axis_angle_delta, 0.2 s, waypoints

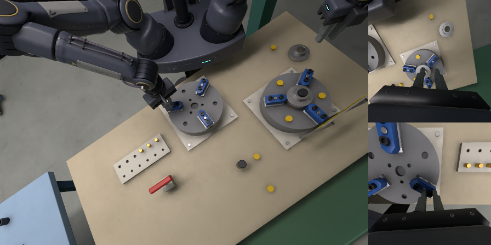R 332 -127 132, -1 1 -100, 50 -86 -1, 15. L 303 398 292, 0 -1 -100, 0 100 -1, 24. Base. Camera 638 22 763, -31 -14 -94, 13 97 -19

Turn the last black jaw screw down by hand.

right position: 0.1 -0.1 -0.1; rotation: -0.02 -0.01 -1.00 25.0; gripper: 0.0
left position: 0.0 0.0 0.0
base: 0.0 0.0 0.0
